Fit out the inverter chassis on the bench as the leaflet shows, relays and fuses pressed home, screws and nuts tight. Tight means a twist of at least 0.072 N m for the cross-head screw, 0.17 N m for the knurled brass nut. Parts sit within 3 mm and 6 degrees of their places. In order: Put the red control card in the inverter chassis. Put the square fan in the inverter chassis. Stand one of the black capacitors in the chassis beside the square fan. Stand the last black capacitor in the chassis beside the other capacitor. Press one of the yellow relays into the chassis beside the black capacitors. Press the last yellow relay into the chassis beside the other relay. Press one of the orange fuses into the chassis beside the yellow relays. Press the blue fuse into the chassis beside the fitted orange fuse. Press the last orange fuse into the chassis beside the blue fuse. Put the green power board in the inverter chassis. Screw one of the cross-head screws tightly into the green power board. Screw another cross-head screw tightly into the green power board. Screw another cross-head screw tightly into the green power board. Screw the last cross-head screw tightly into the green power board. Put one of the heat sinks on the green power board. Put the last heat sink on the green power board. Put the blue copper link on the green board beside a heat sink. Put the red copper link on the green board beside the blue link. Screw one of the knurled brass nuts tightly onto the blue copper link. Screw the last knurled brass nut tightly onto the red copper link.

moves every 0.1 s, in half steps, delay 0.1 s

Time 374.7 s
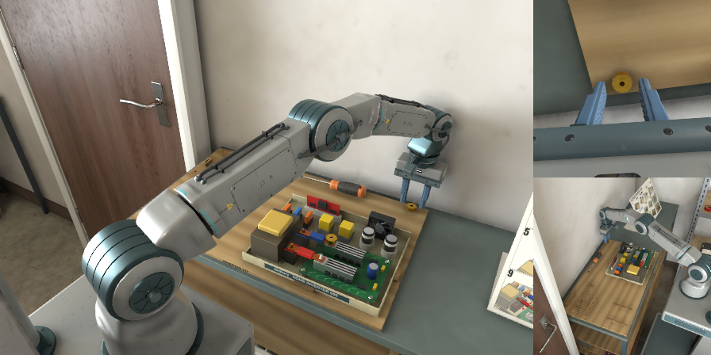C535 R594669458500600500417500555038e524586411

R499512497
hold
hold
R500500500500500500462
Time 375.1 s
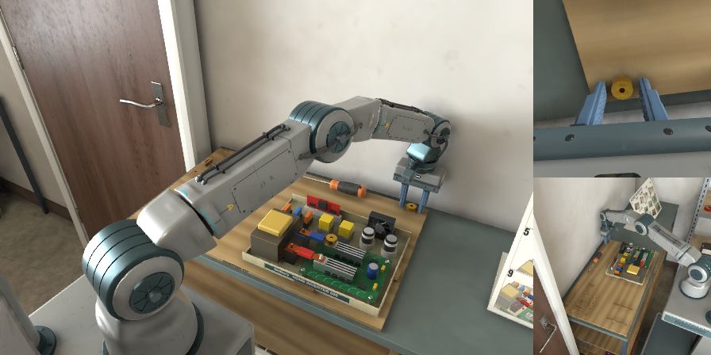C535 R594672457500600500417500555038e524587411

hold
hold
hold
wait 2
R500492500
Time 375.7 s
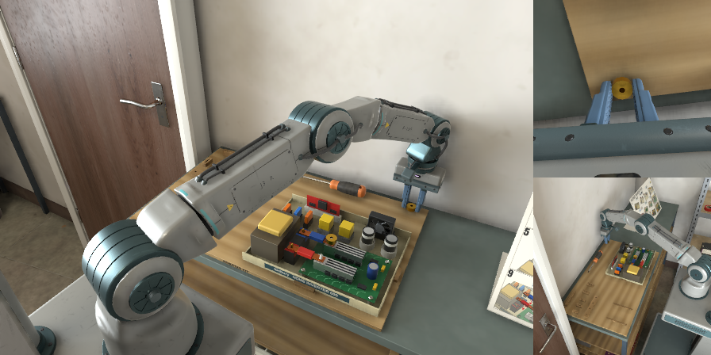C535 R594672457500600501417500555024e524587411

R500484500
R500476500
R500476500
hold
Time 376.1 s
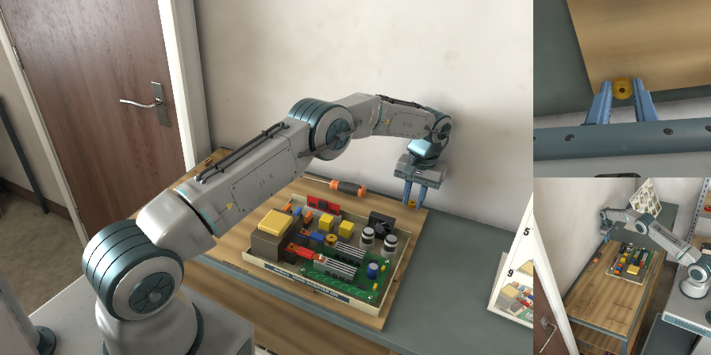C535 R594667457500600501417500555024e523584410

R500496500
hold
hold
R494490494500490500500
R487478490500476500500
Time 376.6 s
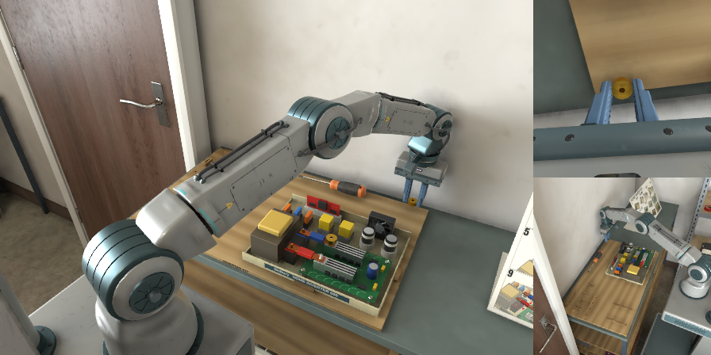C535 R594667457500600500417500555024e523584410

R480464483500460500500
R471458475500446500500
R456456464500430500500e471410475
R443458456500418500500
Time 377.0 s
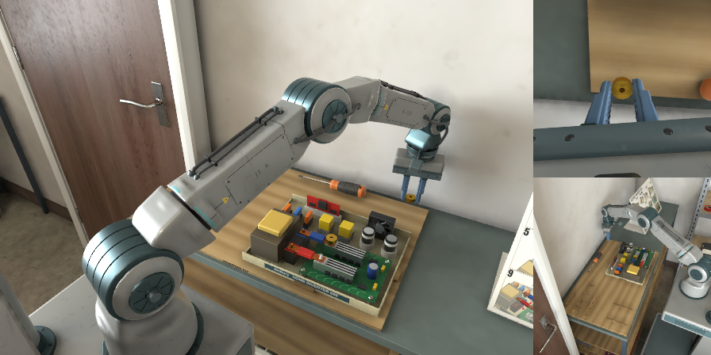C535 R590661454500600501405500530024e521573408

R434464451499410502500
R434474443499406502500
R430484438500406500500
R424492437500406500500
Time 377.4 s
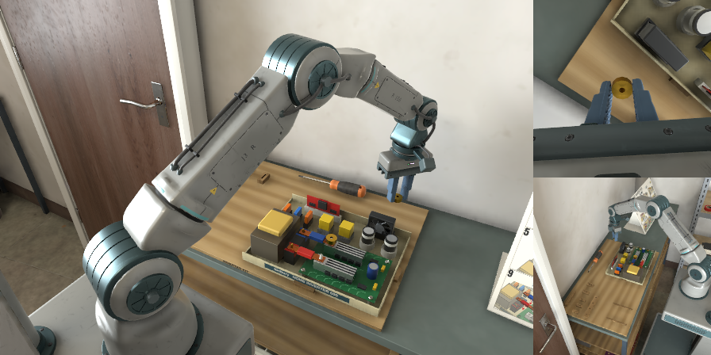C535 R577653443499600500406500466024e514553398

R417496436500406500500
R416500435499406502500
R414500434499406502500
R414500434500406500500
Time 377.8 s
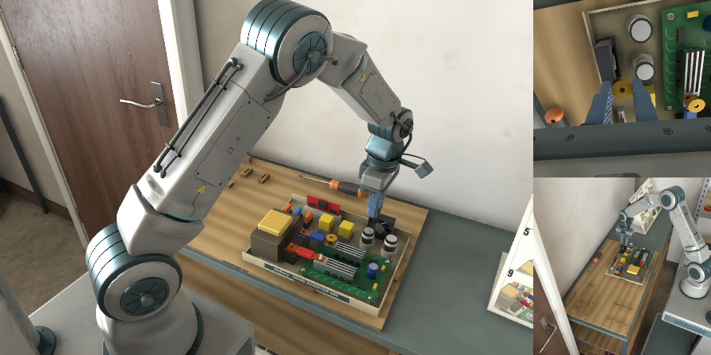C535 R560652429500600500451500413024e507538385

R417498436500406500500
R425496438500406500500
R436498447499410502500
R444502454499416502500
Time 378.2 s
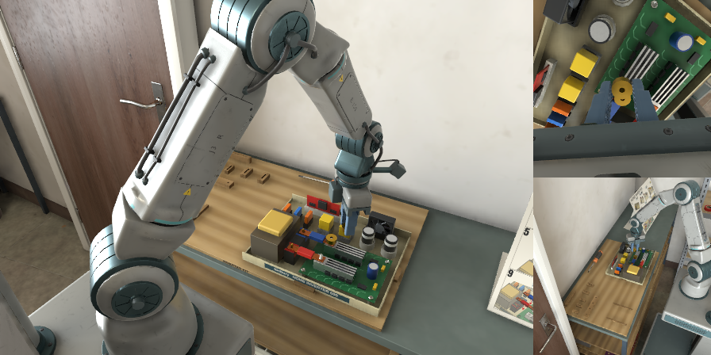C535 R542652416500600500519500402024e500529372

R451508461500430500500
R458512465500448500500e496492465
R471518475500466500500e512502470
R483522485500480500500e521508480
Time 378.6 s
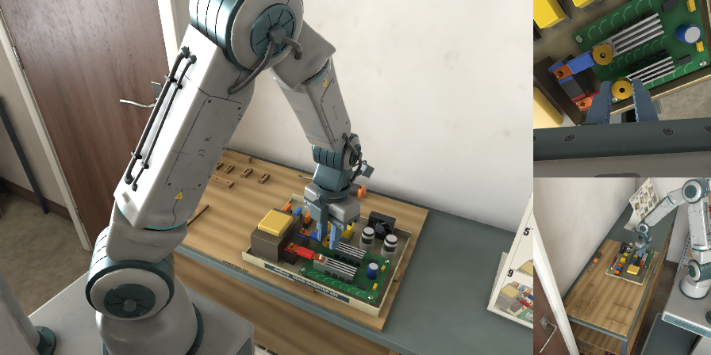C535 R531653407500600500566500425024e497526364

Re515508490
R498504499
hold
R500500500
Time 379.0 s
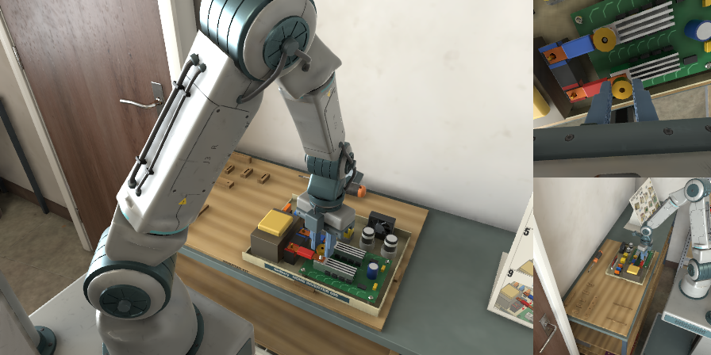C535 R529656406500600500573500431024e500527361

hold
R500502500
R500506500499500502500e509506496
Re513508494
R500504500
